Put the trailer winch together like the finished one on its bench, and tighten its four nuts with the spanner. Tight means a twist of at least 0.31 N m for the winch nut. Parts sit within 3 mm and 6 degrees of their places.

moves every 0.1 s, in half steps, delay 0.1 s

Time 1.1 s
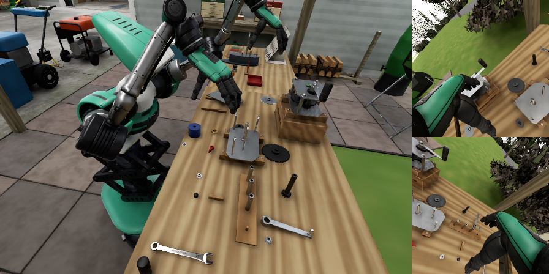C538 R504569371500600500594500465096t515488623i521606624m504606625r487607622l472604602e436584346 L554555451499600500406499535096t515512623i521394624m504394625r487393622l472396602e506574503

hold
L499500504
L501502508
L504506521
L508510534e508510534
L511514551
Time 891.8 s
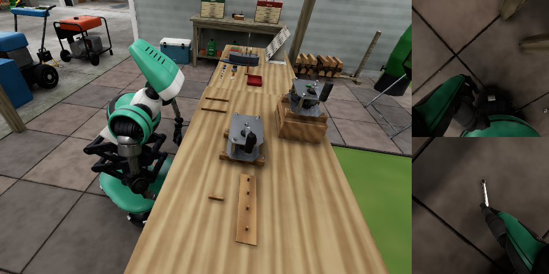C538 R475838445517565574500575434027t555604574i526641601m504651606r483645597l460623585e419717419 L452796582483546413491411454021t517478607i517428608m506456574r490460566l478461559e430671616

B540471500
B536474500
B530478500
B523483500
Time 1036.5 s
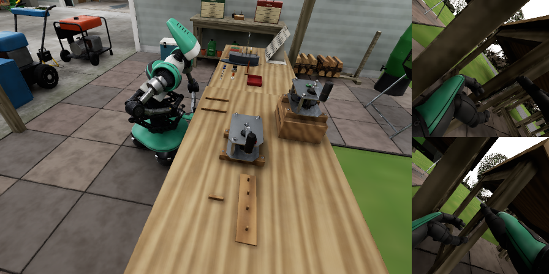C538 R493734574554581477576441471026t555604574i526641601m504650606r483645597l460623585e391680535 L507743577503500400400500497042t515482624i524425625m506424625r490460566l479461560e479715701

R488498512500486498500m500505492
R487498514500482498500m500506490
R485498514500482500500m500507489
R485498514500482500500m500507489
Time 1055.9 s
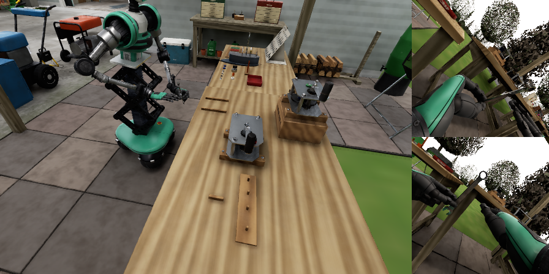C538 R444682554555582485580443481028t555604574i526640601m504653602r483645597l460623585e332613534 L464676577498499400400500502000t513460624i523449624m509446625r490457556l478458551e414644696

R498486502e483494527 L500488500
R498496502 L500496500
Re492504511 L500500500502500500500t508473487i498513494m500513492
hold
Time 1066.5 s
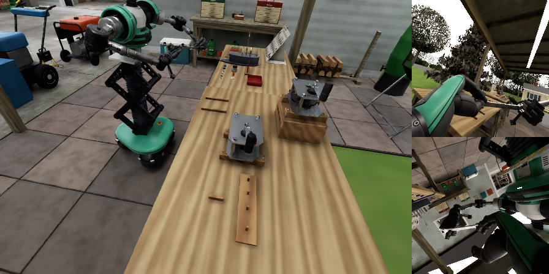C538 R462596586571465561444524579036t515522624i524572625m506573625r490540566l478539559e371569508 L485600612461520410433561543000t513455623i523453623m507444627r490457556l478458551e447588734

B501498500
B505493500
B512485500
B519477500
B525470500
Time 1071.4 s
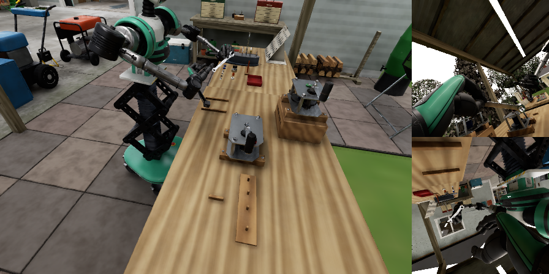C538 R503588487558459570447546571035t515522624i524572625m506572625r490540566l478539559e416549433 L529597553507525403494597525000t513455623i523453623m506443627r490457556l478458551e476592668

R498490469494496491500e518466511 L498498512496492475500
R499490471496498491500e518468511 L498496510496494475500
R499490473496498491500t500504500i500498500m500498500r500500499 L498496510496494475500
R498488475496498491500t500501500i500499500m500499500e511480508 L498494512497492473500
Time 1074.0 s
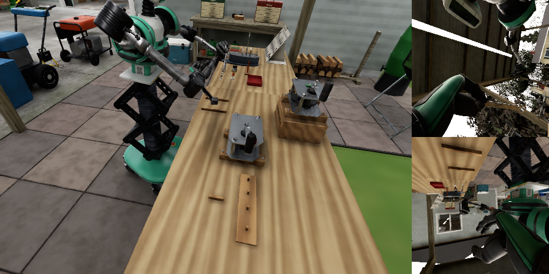C538 R506577473552450569462559571034t515523624i524571625m506572625r490540566l478539559e422538438 L529594560535505407549584523000t513455623i523453623m506443627r490457556l478458551e472593670

R540456495517528485500
R542450491521532486500e486502497
R545442486523534484500
R546440480525538486500e485506495
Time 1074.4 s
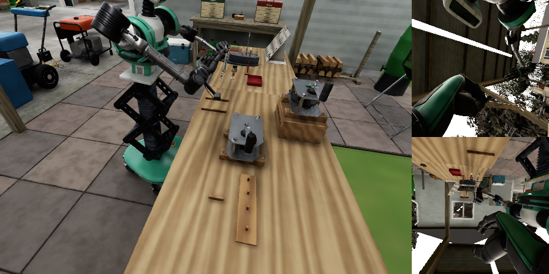C538 R515567471558436551483552584034t515523624i524571625m506572625r490540566l478539559e420539437 L529594560535505407549584523000t513455623i523453623m506443627r490457556l478458551e472593670

R545440474526542489500e482506497
R547442468528544491500
R544446461531544496500e481510494
R541450457533544500500
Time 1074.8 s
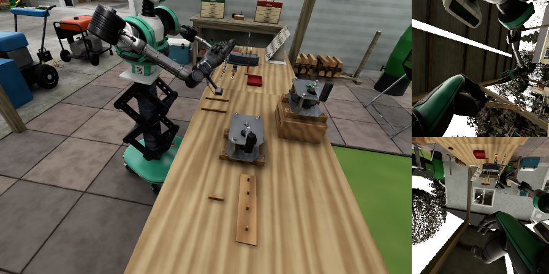C538 R525554464562424520513535593034t515523624i524571625m506572625r490540566l478539559e416540436 L529594560535505407549584523000t513455623i523453623m506443627r490457556l478458551e472593670

R537458456535544507500e480510496
R535470456536542513500
R532482459539538519500
R527492464540532524500
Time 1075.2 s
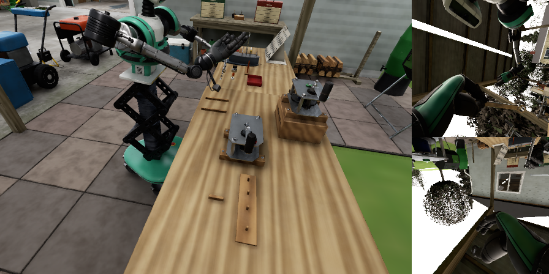C538 R534546452568430478542511590034t515523624i524571625m506572625r490540566l478539559e412544435 L529594560535505407549584523000t513455623i523453623m506443627r490457556l478458551e472593670

R520504471546524527500
R515510474554516528500e481524492
R510514477562510526500e481534490
R504516476571504521500e483540491
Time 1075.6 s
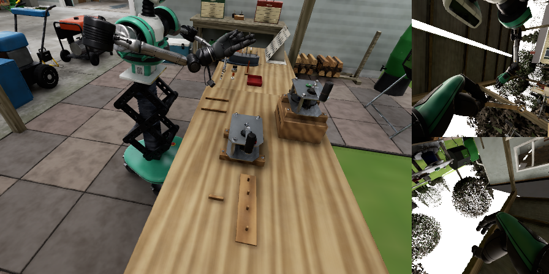C538 R537549445574458447553488584034t515523624i524571625m506572625r490540566l478539559e408549434 L529594560535505407549584523000t513455623i523453623m506443627r490457556l478458551e472593670

R502520478578500516500e485544491
R500518478579502512500e489544492
R496526475574508509500e495542493
R493536470563516512500e499538494
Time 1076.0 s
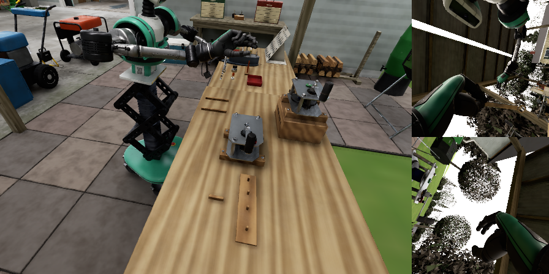C538 R538554440575494434557455569034t515523624i524571625m506572625r490540566l478539559e406555432 L529594560535505407549584523000t513455623i523453623m506443627r490457556l478458551e472593670

R490550466554522516500e501538496
R486562467549526521500e503536496 Le502498500
R485578473548524527500
R484568479550522527500
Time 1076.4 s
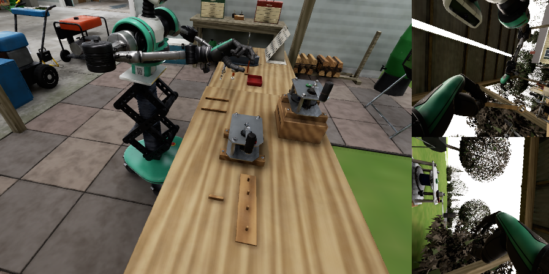C538 R535567434563529428571442539034t515523624i524571625m506572625r490540566l478539559e406564431 L529594560535505407548584523000t513455623i523453623m506443627r490457556l478458551e472594670

R481572482558520527500
R484558485563518524500e508532499
R487546492565516520500e508520499 Le500500500
R489542502568514519500
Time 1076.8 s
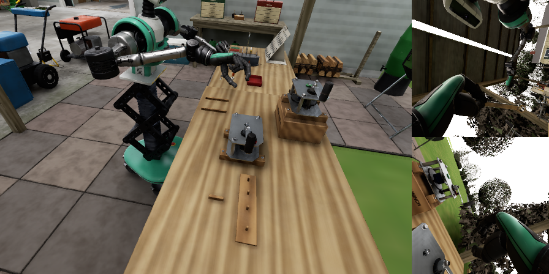C538 R531585430543571445586449501034t515523624i524571625m506572625r490540566l478539559e408571431 L529595560535505407548585523000t513455623i523453623m506444627r490457556l478458551e473594671

R491518517567510514500
R486536530568506519500e514522501
R489516539564504516500
R491508549562500516500e516512501
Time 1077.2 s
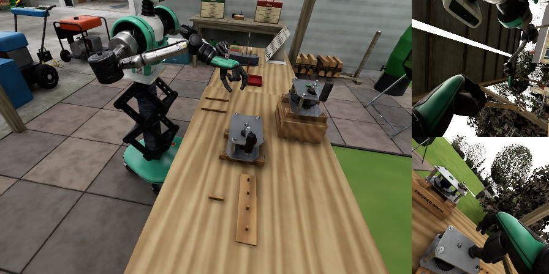C538 R529589436533591476590462478034t515523624i524571625m506572625r490540566l478539559e410573431 L529594560535505407549584523000t513455623i523453623m506443627r490457556l478458551e472593670

R492502555560496515500
R489490559556492514500e516510499
R487482561552490514500
R485478560548488513500e516508501
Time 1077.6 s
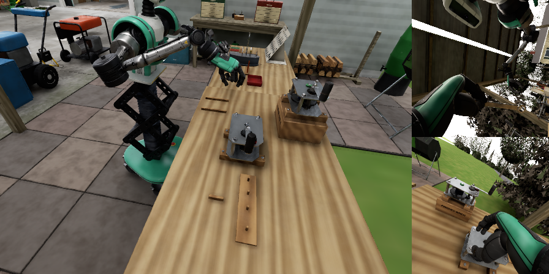C538 R526589449523596517594483469034t515523624i524571625m506572625r490540566l478539559e414576431 L529594560535505407548584523000t513455623i523453623m506443627r490457556l478458551e472593670

R487470559545486510500
R484468554541486510500e512502502
R482468552537486509500
R483462546533486506500e512500500
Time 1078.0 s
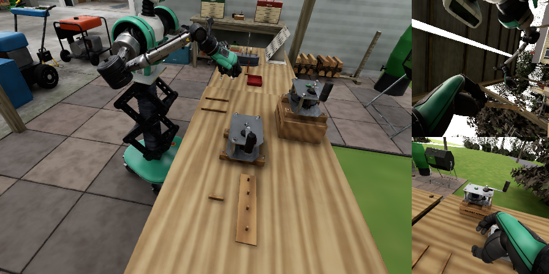C538 R523583462513587547597499475034t515523624i524571625m506572625r490540566l478539559e417578431 L529594560535505407549584523000t513455623i523453623m506443627r490457556l478458551e472593670

R486468542530486505500
R486468534526486505500e512502500
R486468530522488504500
R488474522518490503500
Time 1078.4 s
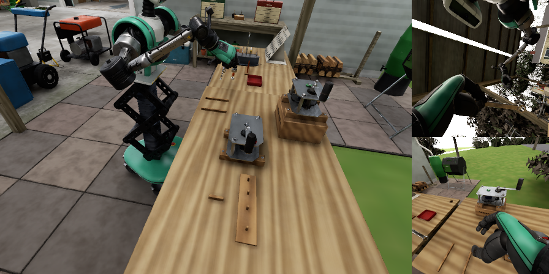C538 R519576471504577564599507485034t515523624i524571625m506572625r490540566l478539559e419578432 L529594560535505407548584523000t513455623i523453623m506443627r490457556l478458551e472593670

R489480518514492503500e506498501
R492484513510494502500
R495488507506496501500
R497496504
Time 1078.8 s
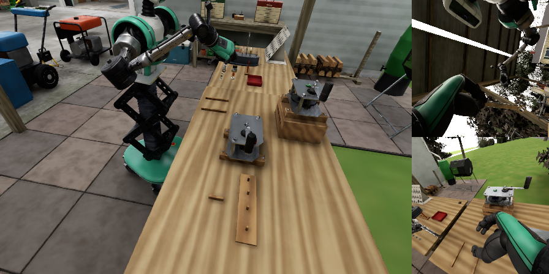C538 R517571475500570571599509491034t515523624i524571625m506572625r490540566l478539559e420578432 L529594560535505407549584523000t513455623i523453623m506443627r490457556l478458551e472593670

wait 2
Rt500499500i500501500
Rt500494502i499507502m500494497
Rt500483502i497518502m499479483
Rt500475501i494527500m499475467
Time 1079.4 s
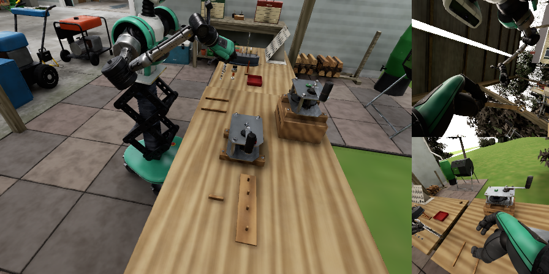C538 R517571475499570571599509492038t515518625i523576627m506567623r490540566l478539559e420578432 L529594560535505407549584523000t513455623i523453623m506443627r490457556l478458551e472593670

Rt500474498i495525497m500482460
Rt500482496i494515496m501492472
Ri497506498m501499486
Rt500496499m501500493
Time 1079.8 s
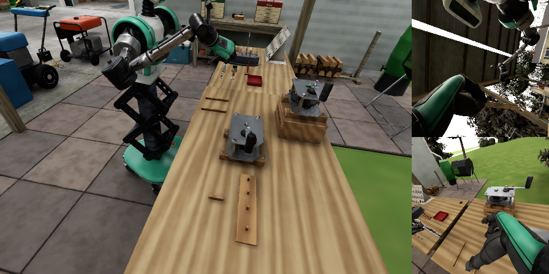C538 R517571475499570571599509492070t515489623i516605624m506543578r490540566l478539559e420578432 L529594560535505407549584523000t513455623i523453623m506443627r490457556l478458551e472593670

Rm500500496
hold
R500500502t500501500i499499500
R501502508
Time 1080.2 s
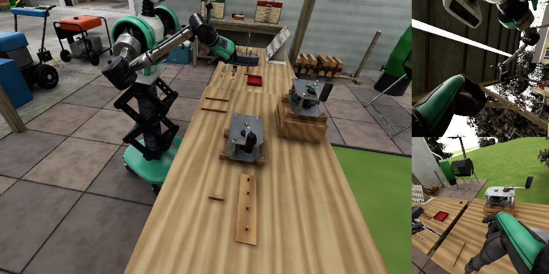C538 R517571475499570571599509492071t515488623i515605624m506543575r490540566l478539559e420578432 L529594560535505407549584523000t513455623i523453623m506443627r490457556l478458551e472593670

R503506517t500503501i500497501
R505512529i500498501 Lt509485493
R507518542t500505502i500495502
R508526554t500511502i500489502m500500499
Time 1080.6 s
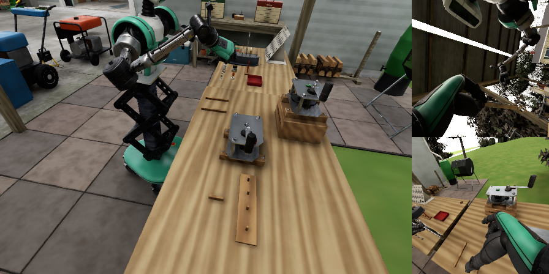C538 R518574480499570571599510492066t515491624i515602625m506543575r490540566l478539559e422579432 L529594560535505407549584523000t513456623i523453623m506444627r490457556l478458551e472593670

R510530565t500504500i500496500
R511532571t500502500i500497500
R513532576t500503499i500498499
R513532576t500507500i500496500m500500501
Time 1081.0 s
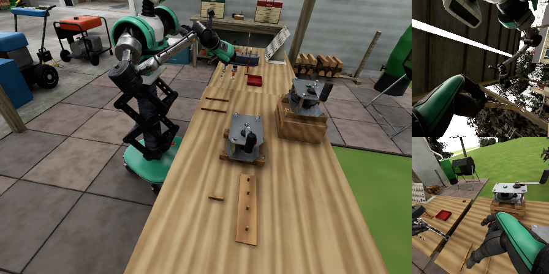C538 R520579493499570571599510492058t515496625i515596626m506543574r490540566l478539559e425582433 L529594560535505407549584523000t513456623i523453623m506444627r490457556l478458551e472593670

R513532576i500494497
R513534576t500504497
R513534576t500507492i500494493e538522517
R513534576t500508488i500495492
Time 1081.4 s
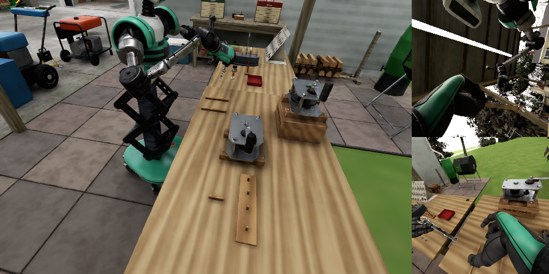C538 R523586508499570571599510492046t515505623i515588623m506543575r490540566l478539559e432588436 L529594560535505407549584523000t513456623i523453623m506444627r490457556l478458551e472593670

R513532576t500506489i501493488
R511532575t500504491i500496492
R511532573t501506493i501494493
R511534571
